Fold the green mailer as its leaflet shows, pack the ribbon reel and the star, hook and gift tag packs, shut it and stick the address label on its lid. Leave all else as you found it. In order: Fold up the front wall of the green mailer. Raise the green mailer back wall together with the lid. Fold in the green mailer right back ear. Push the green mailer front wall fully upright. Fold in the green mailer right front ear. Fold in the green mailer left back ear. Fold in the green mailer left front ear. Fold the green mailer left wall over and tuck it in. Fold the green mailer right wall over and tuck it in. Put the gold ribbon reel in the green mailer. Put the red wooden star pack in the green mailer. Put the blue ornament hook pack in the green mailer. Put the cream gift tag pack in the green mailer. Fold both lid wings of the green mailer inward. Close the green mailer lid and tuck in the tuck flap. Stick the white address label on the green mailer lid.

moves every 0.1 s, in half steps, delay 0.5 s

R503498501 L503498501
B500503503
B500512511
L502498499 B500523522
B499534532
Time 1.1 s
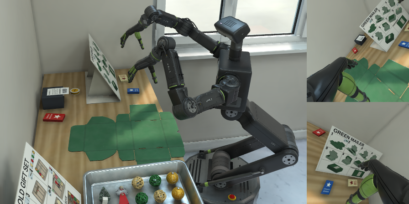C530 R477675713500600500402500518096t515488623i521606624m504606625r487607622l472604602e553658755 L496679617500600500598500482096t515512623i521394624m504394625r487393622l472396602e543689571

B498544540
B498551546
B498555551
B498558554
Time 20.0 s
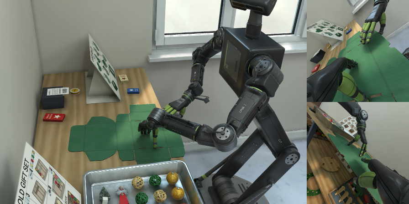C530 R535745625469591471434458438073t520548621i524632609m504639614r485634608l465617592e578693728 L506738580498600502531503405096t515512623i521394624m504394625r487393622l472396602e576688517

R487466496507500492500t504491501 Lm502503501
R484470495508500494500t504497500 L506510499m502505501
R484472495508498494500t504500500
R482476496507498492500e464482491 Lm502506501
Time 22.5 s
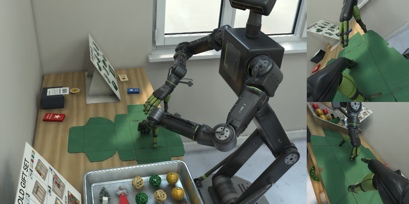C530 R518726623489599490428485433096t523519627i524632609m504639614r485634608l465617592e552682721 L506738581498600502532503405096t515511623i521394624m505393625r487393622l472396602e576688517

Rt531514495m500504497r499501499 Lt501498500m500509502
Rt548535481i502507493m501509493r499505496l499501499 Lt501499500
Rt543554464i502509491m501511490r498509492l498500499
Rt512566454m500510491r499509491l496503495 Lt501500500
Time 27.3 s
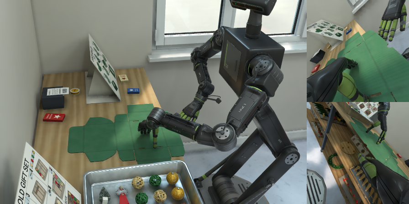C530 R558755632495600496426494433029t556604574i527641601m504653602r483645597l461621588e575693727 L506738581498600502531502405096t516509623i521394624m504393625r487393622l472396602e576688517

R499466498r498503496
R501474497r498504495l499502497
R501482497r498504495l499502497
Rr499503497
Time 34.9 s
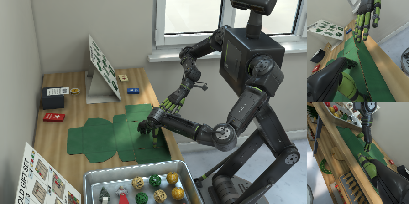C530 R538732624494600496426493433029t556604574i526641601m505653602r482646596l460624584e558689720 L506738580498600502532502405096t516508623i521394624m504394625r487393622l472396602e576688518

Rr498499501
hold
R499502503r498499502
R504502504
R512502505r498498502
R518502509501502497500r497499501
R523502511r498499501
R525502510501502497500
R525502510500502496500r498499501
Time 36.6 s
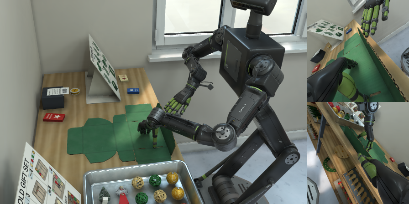C530 R547733628496600497425495434029t556604574i526641600m505653602r481643600l460623585e563689723 L506738580498600502532502405096t516508623i521394624m504394625r487393622l472396602e576688518

R496500500
Lt502499501
hold
Rr500502498
Lm500496499
Rr500503497
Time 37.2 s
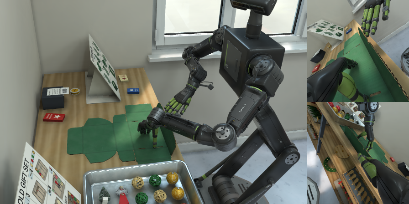C530 R547733628497600497425495434029t556604574i526641600m505653602r481643599l460623585e563690723 L506738580498600502532502405096t516508623i521394624m504394625r487393622l472396602e576688518

hold
Rr500504496 Lt502499500
Ri501500500
Rr500503496 Lm500496501
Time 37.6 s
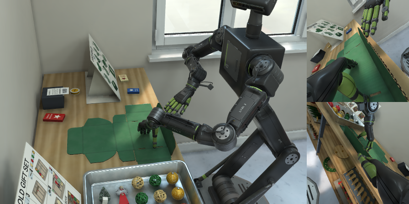C530 R546733628496600497425495434029t556604574i526641600m505653602r482643599l460623585e563690723 L506738580498600501531502405096t516508623i521394624m504394625r487393622l472396602e575688518

Ri500500499r499503496 Lm500496501
hold
Ri500500499r499502497
Ri500505494r499503496
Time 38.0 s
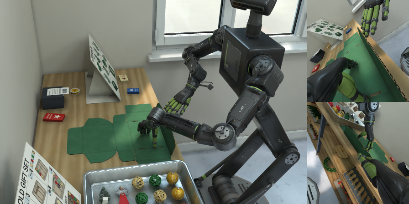C530 R546733628497600497425495434029t556604574i526641600m505653602r483645598l460623585e563690723 L506738581498600501531501405096t516508623i521394624m504394624r487393622l472396602e575688518

Rr499502496
Rr499503495
Ri501503496r499502496
Ri501500500r499503495
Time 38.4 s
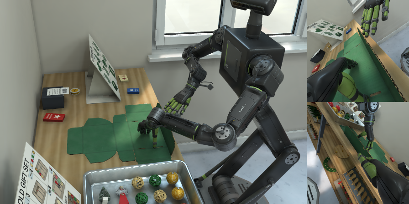C530 R546733628497600497425495434027t556604574i526638603m505653602r483646597l460623585e563690723 L506738581498600501531502405096t516508623i521394624m504394625r487393622l472396602e575688518

R504502500r499502496
R510504502r499503494 Lm500496501
R515508504i500500499r499502495 Lt502499500
R520510504500500500500r499503494
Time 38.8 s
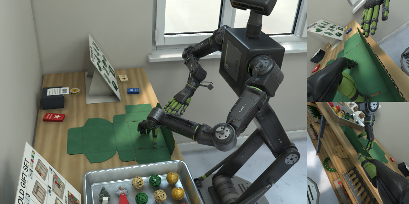C530 R546733628497600497425495434029t556604574i526641600m505653602r483645598l460623585e563690723 L506738581498600501531502405096t516508623i521394624m504394625r487393622l472396602e575688518

R522512504r499503493
R521514505i500504496r499503495 Lt503500501
R519516506i500506493r500501499
R519518506500498500500r501498504
R514516506
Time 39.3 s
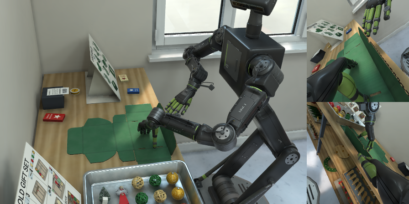C530 R548734629496600497425495434028t556604574i527640602m505653602r483645598l460623585e564690723 L506738580498600502531502405096t516508623i521394624m504394625r487393622l472396602e575688518

R509512504i500500499r500498502
Rr500500499
Ri500500499 Lm499495500
R500500500i501504495r500501498
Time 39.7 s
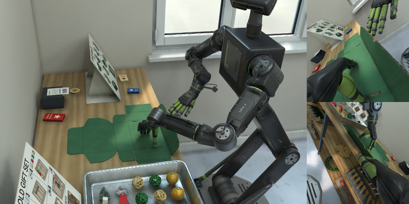C530 R553737630496600497425495434028t556604574i527640601m505653602r481648593l460623585e568691724 L506738581498600502531502405096t516508623i521394624m504394626r487393622l472396602e575688518

hold
Lm499495499
Lt503500500
Rr500503497
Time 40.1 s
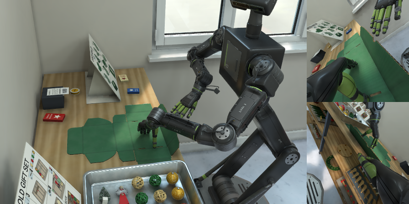C530 R555739631496600497425495434028t556604574i526639602m505653602r482644599l460623585e570692726 L506738581498600502531502405096t516508623i521394624m504394626r487393622l472396602e575688518

Ri500503496 Lm500496500
Rr500503496
Rr500502497
Rr500500499
Rr500499501
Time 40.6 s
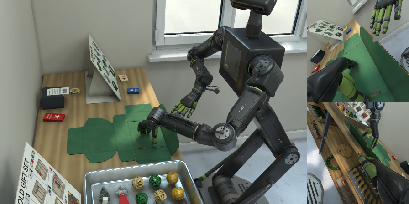C530 R555739631496600496425495434028t556604574i527640601m505653602r483642601l460623585e570692726 L506738581498600501531502405096t516508623i521394624m504393625r487393622l472396602e575688518

Rr500499501 Lm500497500
hold
hold
Lm500497501
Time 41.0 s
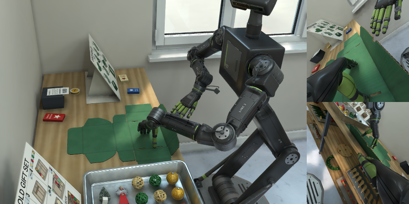C530 R555739631496600497425495434028t556604574i526640601m505653602r483646596l460623585e570692726 L506738581498600501531502405096t516508623i521394624m504393625r487393622l472396602e575688518

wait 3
Lm500498500
hold
L507518496
L507508496
L501498497
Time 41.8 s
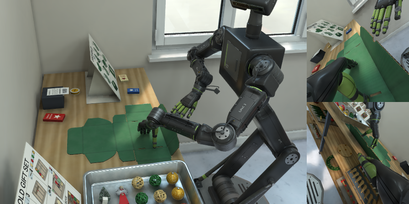C530 R555739631496600497425495434028t556604574i526640601m505653602r483645597l460623585e570692726 L506738581498600501531502405096t516508623i521394624m504393625r487393622l472396602e575688518

L490488498
L473486500t500501500m500500501
L461490502t497503500m500502500
L460498500t497504500m500503500
L468504498t497503500
L480508496
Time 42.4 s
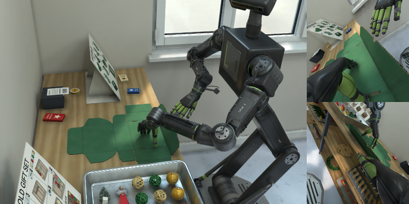C530 R555740630496600497425495434028t556604574i526640601m505653602r483645597l460623585e570692726 L506738580499600501531501405096t519508623i521394624m504391625r487393622l472396602e575687518

L492508497
L499506498
hold
hold
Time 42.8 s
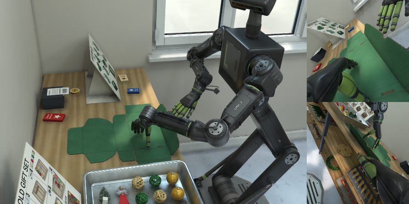C530 R555740631496600497425495434028t556604574i526640601m505653602r483645597l460623585e570692726 L498737580500600500531500405096t517511623i521394624m504393625r487393622l472396602e570686522

hold
L503508501
L503512501
L504516498m498500501
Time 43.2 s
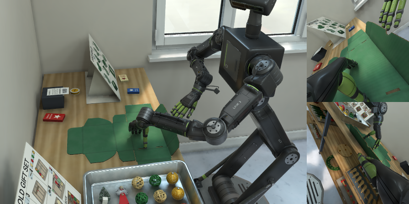C530 R555739631496600496425495434028t556604574i526641601m505653602r483645597l460623585e570692726 L495738580499600501531501405096t515512623i521394624m505393625r487393622l472396602e568686524

L504518498496500497500
L504518498
L504520498
L504522498m497499501
hold
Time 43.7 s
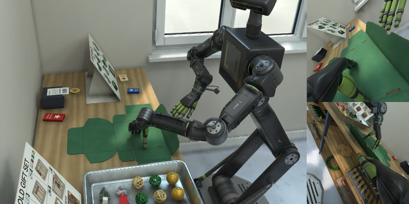C530 R555740631496600497425495434028t556604574i526641601m505653602r483645597l460623585e570692726 L495738580498600502531502405096t515512623i521394624m505394625r487393622l472396602e568686525

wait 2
Lm497498501
hold
Lt500498501m497498502
hold
Lm497497502
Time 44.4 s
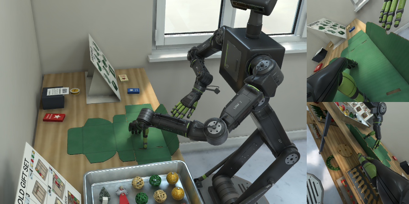C530 R556739631496600497425495434029t556604574i526641601m505653602r483645597l460623585e570692726 L495738580498600503531503405096t515513623i521394624m504395625r487393622l472396602e568686525

R495500498 Lm497497501
R489498496e488498495
R483496493500502500500 L502524499t501499500
R475492490 Lm497497500
R471488488
R470484488501500497500 Lm496496500
R470480490504500496500
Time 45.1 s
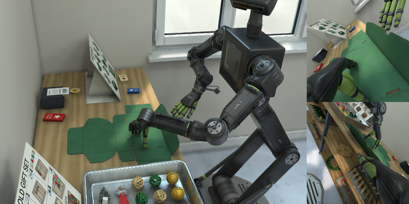C530 R555739630496600497425495434029t556604574i526641600m505653602r483645597l460623585e570692726 L495738580498600503530503405096t515512623i521394624m504394626r487393622l472396602e568686525

R471474492506500495500 Lt501498501
R469474491504500494500 Lt501497501
R466478490504500494500r499502498
R464482491506500495500 Lt501496500
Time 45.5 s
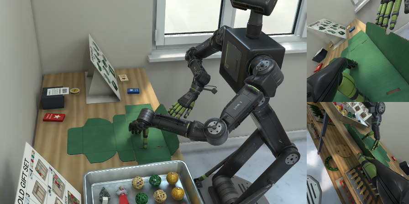C530 R552738629496600497425495434029t556604574i526641600m505653602r483645597l460623585e566692723 L495738580498600503530504405096t515513623i521394624m504394626r487393622l472396602e568686525

R465486493506500495500r499504496 L504522498
R467490492506500495500r499505495
R466496490506500495500e473490482 Lt500495501m500499501
R466500490504500494500r499505493 Lm500500501
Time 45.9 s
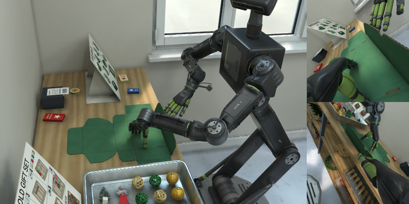C530 R546734627499600500425499434029t556604574i526641600m505653602r483643600l460623585e560691720 L495738580498600503530503405096t515512623i521394624m504394625r487393622l472396602e568686525

R467504492504500494500 Lm501501501
R468508494506500495500 Lm501502501
R470514493506500495500r499502497 Lm502502501
R474516493505500493500m499502498r500500499 Lm502503501
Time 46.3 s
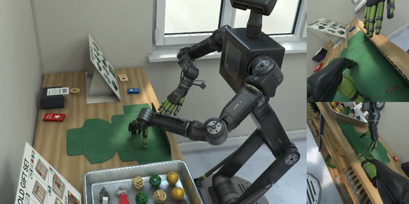C530 R539731625505600505425507434029t556604574i526641600m505653602r483643600l460623585e554689716 L495738580498600502531502405096t516511622i521394624m501391625r487393622l472396602e568686525

R481514494505502493500m499502497r500499500
R485516496i500500499m498503496 Lm502504502
Rm498503496r500499500 Lm503504502
Ri500500499r500503496 L507524501m504505502
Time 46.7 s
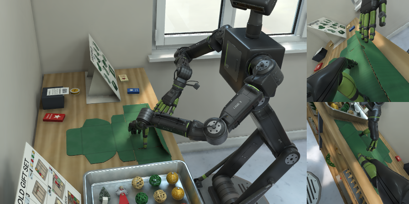C530 R533731624509599507425511434028t556604574i526641600m505652603r482645598l460623585e550688712 L495738580498600502531502405096t516511622i521394624m502391625r487393622l472396602e568686525

Ri500504495m497504496 L507526501
Rm497504495 Lm505506502
Rm496505495
Ri501504495m496506494 L506526499t502496501m506507502
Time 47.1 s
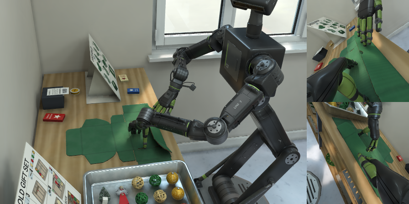C530 R529732623510599509425514435027t556604574i526641601m506650605r482642602l460623585e548688710 L495738580498600501532502405096t515511622i521394624m501391625r487393622l472396602e568686525

hold
Rm496507491 Lm506508502
Rm496509489
R490512498 Lm505509502
Rm495508490
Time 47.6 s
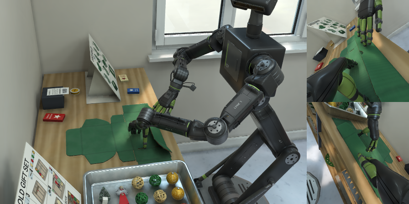C530 R529732623510599508425513435026t556604574i526640601m506650605r483642602l460623585e549688711 L495738580497600501532502405096t515511622i521394624m502391625r487393622l472396602e568686525

Rm495505493
Rm495503495
Lm503509502
hold
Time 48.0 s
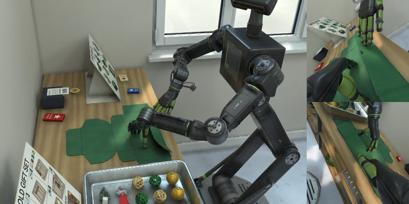C530 R529732623510599508426513435027t556604574i527641600m505651605r483642602l460623585e549688711 L495738580497600502532502405096t515511622i521394624m504391625r487393622l472396602e568686525

Lm503509503
Lm502509503
Lt500496501
Rm495503496
